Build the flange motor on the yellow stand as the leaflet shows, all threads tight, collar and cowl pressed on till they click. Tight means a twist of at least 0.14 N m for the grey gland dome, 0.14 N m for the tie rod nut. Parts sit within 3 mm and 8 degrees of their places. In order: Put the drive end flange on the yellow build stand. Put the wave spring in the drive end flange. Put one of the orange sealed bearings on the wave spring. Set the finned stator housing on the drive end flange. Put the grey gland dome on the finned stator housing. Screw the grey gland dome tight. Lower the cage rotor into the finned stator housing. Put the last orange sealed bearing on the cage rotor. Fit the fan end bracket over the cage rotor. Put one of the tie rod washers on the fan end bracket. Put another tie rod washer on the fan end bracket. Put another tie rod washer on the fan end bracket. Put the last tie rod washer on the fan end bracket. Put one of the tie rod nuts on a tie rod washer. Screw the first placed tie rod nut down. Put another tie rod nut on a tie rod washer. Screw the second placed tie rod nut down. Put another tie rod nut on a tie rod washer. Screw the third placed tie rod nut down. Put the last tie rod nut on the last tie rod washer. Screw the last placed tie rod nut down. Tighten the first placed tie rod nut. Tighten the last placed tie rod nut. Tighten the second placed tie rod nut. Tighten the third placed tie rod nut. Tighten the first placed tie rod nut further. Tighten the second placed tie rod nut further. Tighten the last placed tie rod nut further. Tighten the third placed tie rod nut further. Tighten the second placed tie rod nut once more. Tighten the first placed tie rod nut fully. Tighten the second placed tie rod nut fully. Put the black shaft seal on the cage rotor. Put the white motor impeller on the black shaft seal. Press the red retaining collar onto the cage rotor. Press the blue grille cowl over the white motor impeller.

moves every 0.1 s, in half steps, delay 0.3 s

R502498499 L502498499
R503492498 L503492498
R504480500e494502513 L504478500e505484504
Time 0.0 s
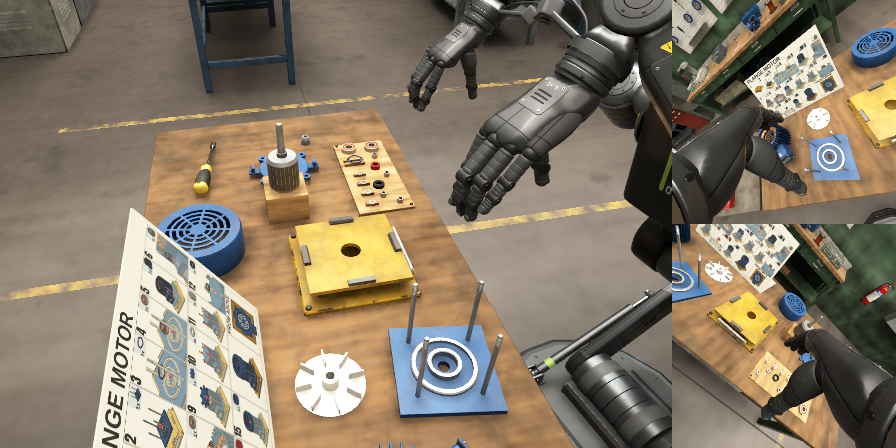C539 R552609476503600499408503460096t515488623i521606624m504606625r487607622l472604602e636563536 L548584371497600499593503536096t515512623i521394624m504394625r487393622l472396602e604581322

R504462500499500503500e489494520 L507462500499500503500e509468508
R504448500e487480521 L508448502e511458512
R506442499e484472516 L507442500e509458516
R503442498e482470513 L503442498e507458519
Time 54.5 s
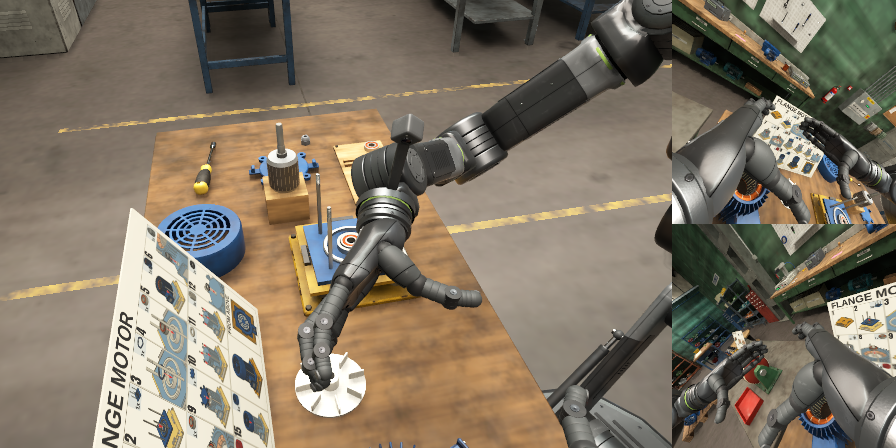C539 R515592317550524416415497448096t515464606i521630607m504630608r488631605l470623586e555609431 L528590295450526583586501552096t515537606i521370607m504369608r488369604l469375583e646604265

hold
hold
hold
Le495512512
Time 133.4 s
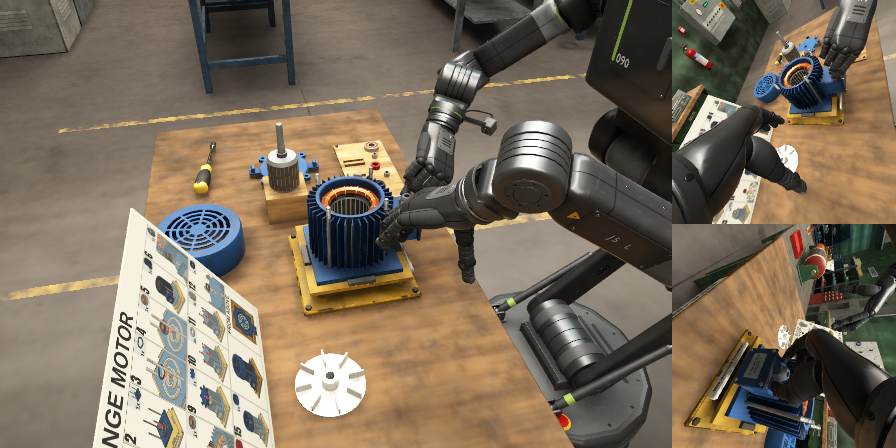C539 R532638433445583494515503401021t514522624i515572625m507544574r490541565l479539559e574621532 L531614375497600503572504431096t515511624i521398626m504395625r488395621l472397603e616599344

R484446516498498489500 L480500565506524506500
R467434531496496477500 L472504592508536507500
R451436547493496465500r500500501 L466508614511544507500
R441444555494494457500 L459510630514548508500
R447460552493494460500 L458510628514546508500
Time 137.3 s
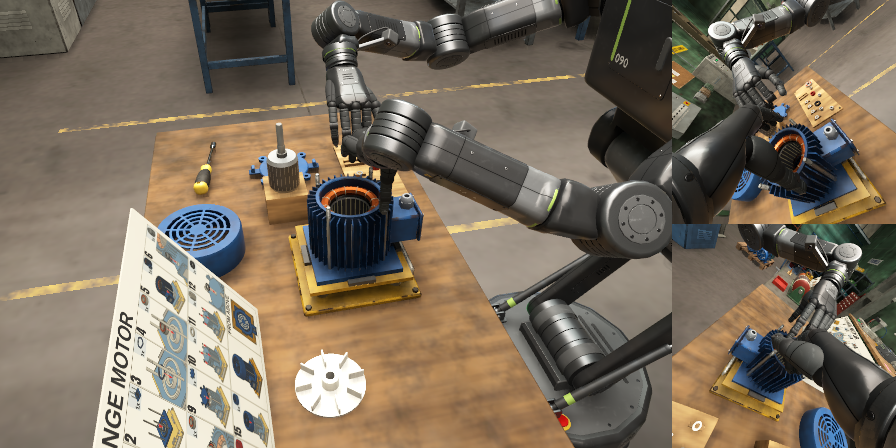C539 R510621455505598483522482404000t542573600i521542572m506540578r489538582l473543585e560600529 L516617422496597524517525405096t515510624i521394624m503389624r487393621l472397603e589601373

Lt505497501i500498499
Lt532479501i501490496m500492499r500497499
Rl500500499 Lt555448489i503475486m501480496r499487496l497496497
Lt553422469i505468478m501463486r497475488l493489492
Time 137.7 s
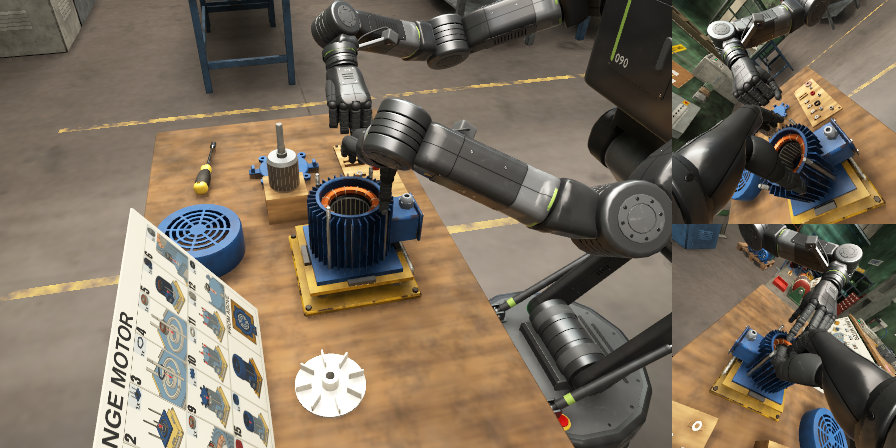C539 R510620455505598483522482404000t535566601i521542564m506540564r490537561l478537556e560600529 L516617422496597524517524405096t515510624i521395625m504395625r487395621l472397603e589601373

Lt518413454i505471476m501466483r496468481l489482484
Rt499500500 Lt487432459r497479486l491483484
Lt478462476i501493492m500488489r498490492l494489489
Lt487487492i500506505m500495495
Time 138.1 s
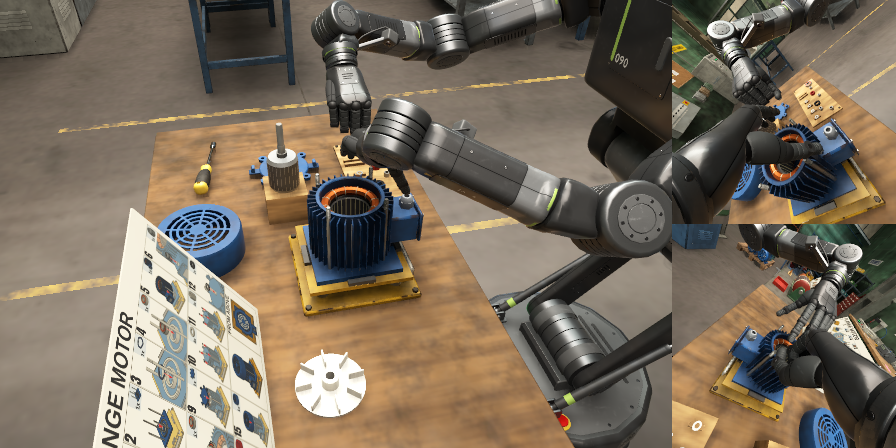C539 R510620455505598483522482404000t535565602i521542563m506540564r490537559l478538554e560600529 L516617422496597524517524405076t570464615i524374614m504373621r486381617l470394602e589601373

Lt497503506i498546522m500521514r500507505l499499498
Lt498517517i495586503m500580517r503552519l502523515
Lt489527523i495589460m501607479r506595494l511566511
Lt479530520i497552444m501581442r507589454l516581478
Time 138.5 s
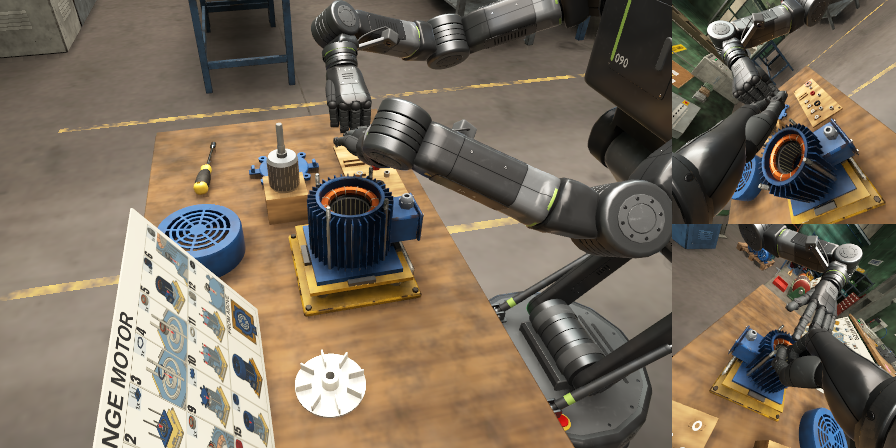C539 R510620455505598483522482404000t535565602i521542563m506540564r490537559l478538554e560600529 L516617422496597524517524405027t559398574i526363605m505349605r483360603l461378587e589601373

Lt480521511i499513460r501548439l513557453
Lt487509503r500510461l508519457
Lt494504501i500500496m500499493r501500490
Lt498503501r501500498
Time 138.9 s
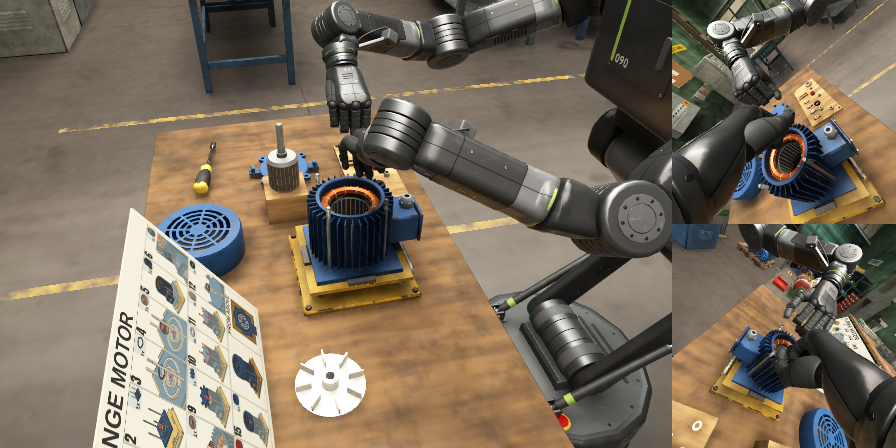C539 R510620455505598483522482404000t535565602i521542563m506540564r490537559l478538554e560600529 L516617422496597524517524405000t544426600i521458571m505460578r489461584l472457586e589601373

Lr501499497 B502497500
Lt500502500r500499497 B508490501
Ll500500499 B516479501
B524468502
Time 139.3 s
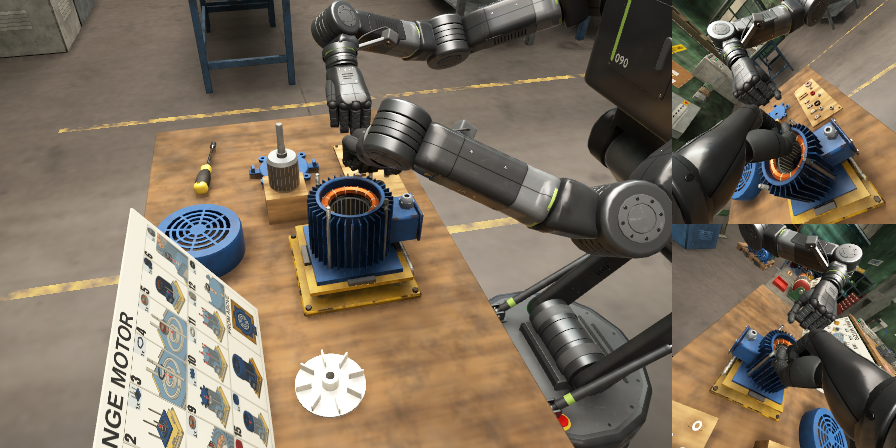C539 R510620455505598483522482404000t535565602i521542563m506540564r490537559l478538554e560600529 L516617422496597524517524405000t534433602i521458563m505460564r490463561l478463555e589601374

B532459502
B537452503
B539449502
B540448503
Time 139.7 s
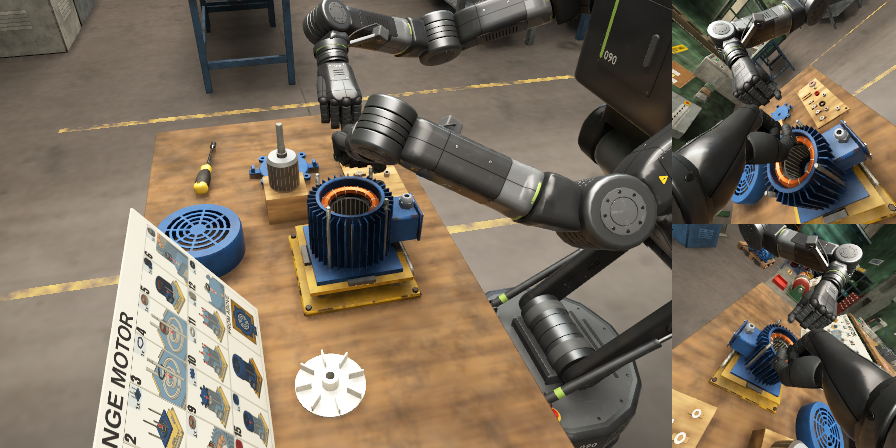C539 R501620462505598483523483404000t535565602i521542563m506540564r490537559l478538554e549599539 L508617429496597524518525405000t535435602i521458563m505459564r490462559l478463554e578601384

B538451503
B534455503
B528463502
B521472501
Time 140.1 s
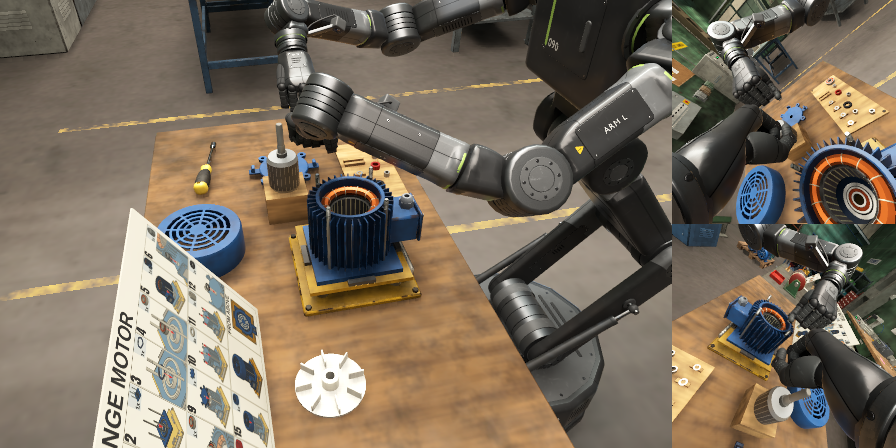C539 R483621477506598483523482404000t535565602i521542563m506540564r490537559l478538554e534599551 L490617445496597524518524405000t535435602i521458563m505459564r490462559l478463554e564601396

B512484501
hold
hold
hold
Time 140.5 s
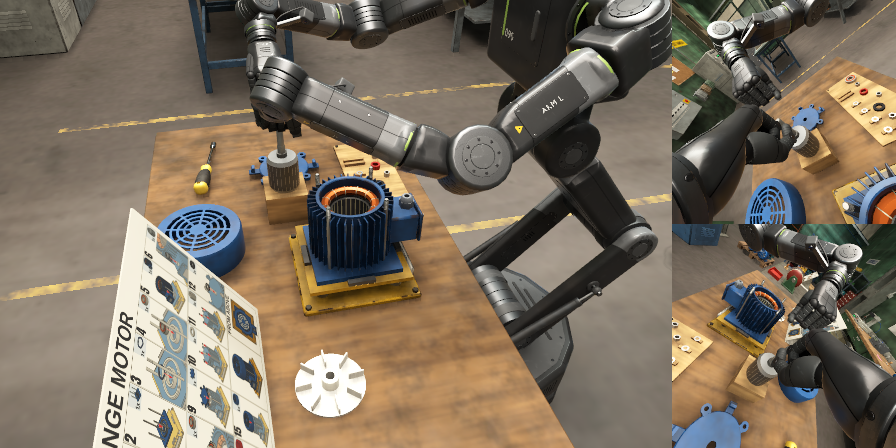C539 R468621490506598483524482405000t535565602i521542563m506540564r490537559l478538554e519600565 L475617458496597523519524405000t535435602i521458563m505459564r490462559l478463554e550601409

hold
hold
hold
hold
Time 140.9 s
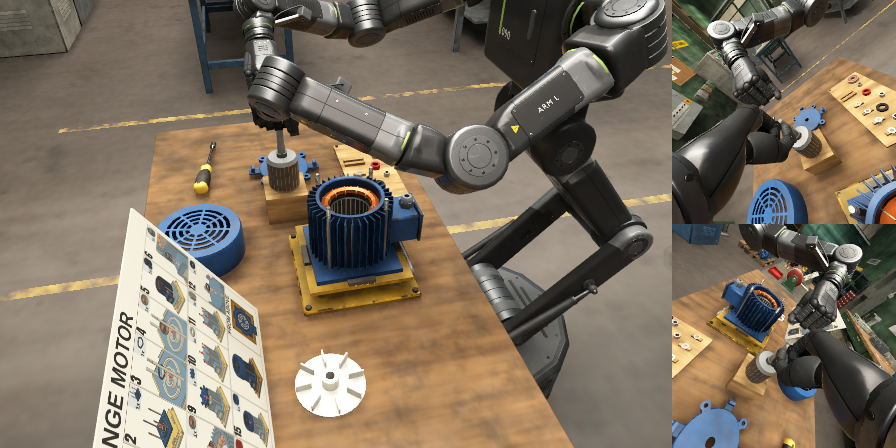C539 R468620489505598483524482405000t535565602i521542563m506540564r490537559l478538554e517600565 L475617457495597524519524405000t535435602i521458563m505459564r490462559l478463554e549601410

hold
hold
L502498499
L503500501
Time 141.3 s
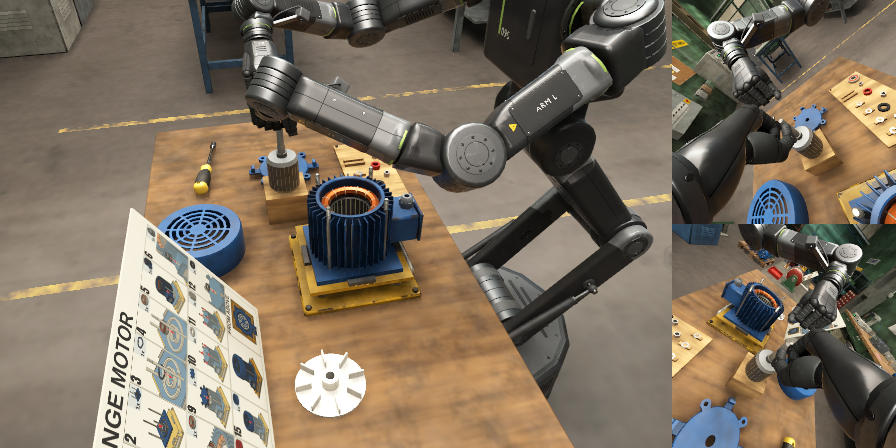C539 R467620490506598483524482405000t535565602i521542563m506540564r490537559l478538554e517600565 L474617458496597524519524405000t535435602i521458563m505459564r490462559l478463554e548601410

R502516496 L501516506
R506538490 L502538511
R507560484 L502558515
R507568480 L499568519
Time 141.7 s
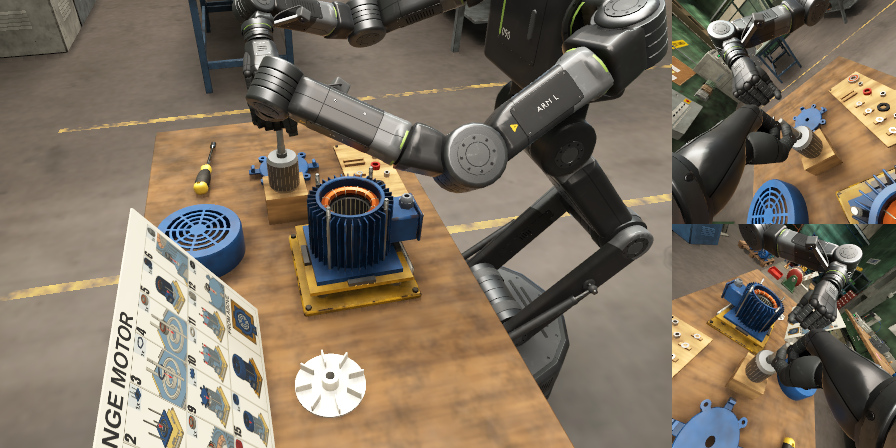C539 R468620490506598483524482405000t535565602i521542563m506540564r490537559l478538554e517600565 L474617458496597524519524405000t535435602i521458563m505459564r490462559l478463554e548601410

R507560475 L497558523
R506538474 L496542525
R506516474 L498520529
R506500471 L498504529
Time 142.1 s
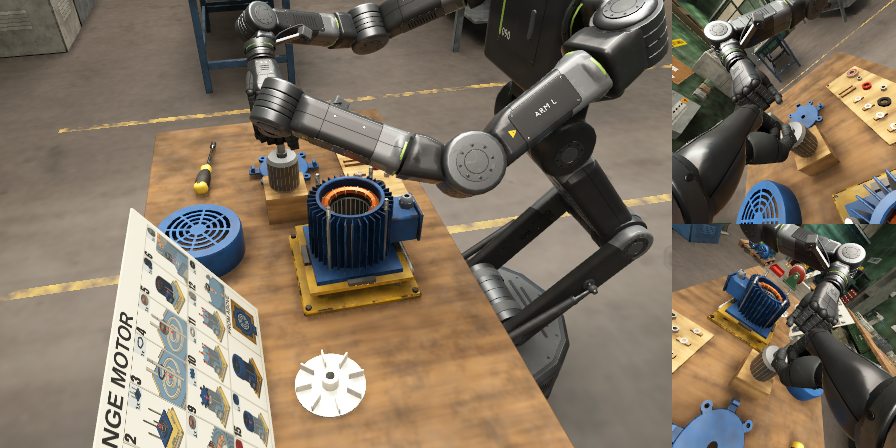C539 R468631487506598483524482405000t535565602i521542563m506540564r490537559l478538554e519604563 L474628460496597524519524405000t535435602i521458563m505459564r490462559l478463554e550605413

R506492474 L497492527
R507490475 L498490524
R508494477 L497492523
R508492470 L499490526
